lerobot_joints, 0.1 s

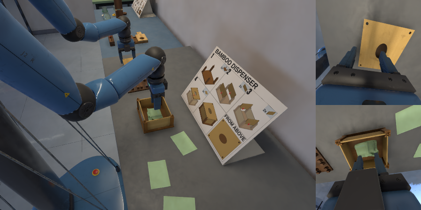R joints -32 15 79 0 -93 36, 461 20 99, 0 0 -100, -7 -100 0, 36. L joints 37 19 65 0 -84 -131, 447 496 56, 0 0 -100, 100 -6 0, 68. Torso joints 797. Base. Camera 262 -542 657, 25 68 -69, 94 -35 0
{"right_j1.pos": -31.7, "right_j2.pos": 14.6, "right_j3.pos": 78.9, "right_j4.pos": -0.1, "right_j5.pos": -93.4, "right_j6.pos": 35.7, "right_grip.pos": 38, "left_j1.pos": 37.4, "left_j2.pos": 18.6, "left_j3.pos": 65.3, "left_j4.pos": 0.1, "left_j5.pos": -84.0, "left_j6.pos": -130.6, "left_grip.pos": 72, "t1.pos": 797.5, "forward.pos": 0.0, "left.pos": 0.0, "turn_left.pos": 0.0}

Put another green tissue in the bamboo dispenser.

{"right_j1.pos": -26.3, "right_j2.pos": 13.4, "right_j3.pos": 82.4, "right_j4.pos": -0.1, "right_j5.pos": -95.7, "right_j6.pos": 28.0, "right_grip.pos": 23, "left_j1.pos": 37.4, "left_j2.pos": 18.5, "left_j3.pos": 65.5, "left_j4.pos": 0.0, "left_j5.pos": -84.1, "left_j6.pos": -130.5, "left_grip.pos": 72, "t1.pos": 797.5, "forward.pos": 0.1, "left.pos": 0.0, "turn_left.pos": 0.0}
